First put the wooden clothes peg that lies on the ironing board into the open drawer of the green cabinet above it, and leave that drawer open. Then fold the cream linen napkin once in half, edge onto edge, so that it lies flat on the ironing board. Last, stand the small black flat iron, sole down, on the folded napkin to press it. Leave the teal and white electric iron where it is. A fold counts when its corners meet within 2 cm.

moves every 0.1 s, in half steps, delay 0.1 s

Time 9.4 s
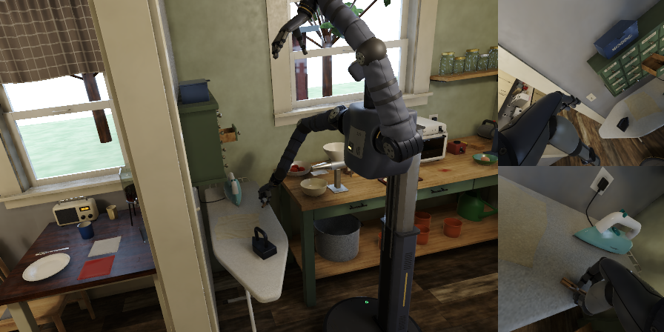C521 R505722677500600500411500546000t516537623i516559624m507545563r490542556l478542551e572615698 L540509569500600500598500519096t515512623i521394624m504394625r487393622l472396602e600514525

hold
hold
hold
hold
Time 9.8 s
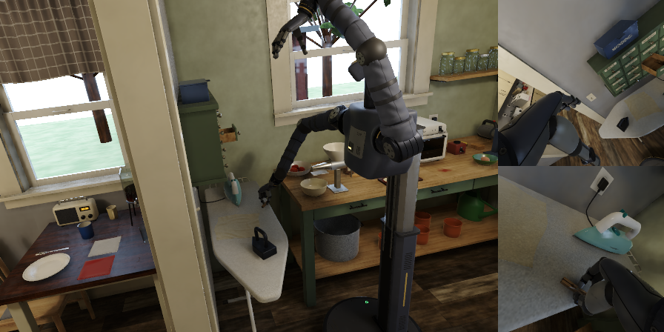C521 R505722677500600500411500546000t516537623i516559624m507545563r489543556l478542551e572615698 L540509569500600500598500519096t515512623i521394624m504394625r487393622l472396602e600514524

hold
R501478498
R501454498502496501500
R497434497505488504500
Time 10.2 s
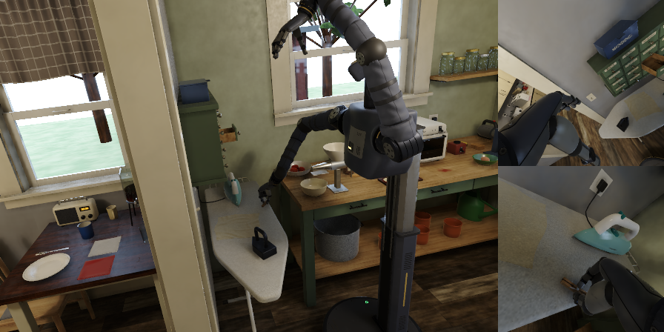C521 R504719677500600500411500546000t516537623i516559624m507545563r489543556l478542551e572614698 L540509569500600500598500519096t515512623i521394624m504394625r487393622l472396602e600514524

R497424492505478509500
R496428489508472512500
R497440488509468513500
R497446488509464513500
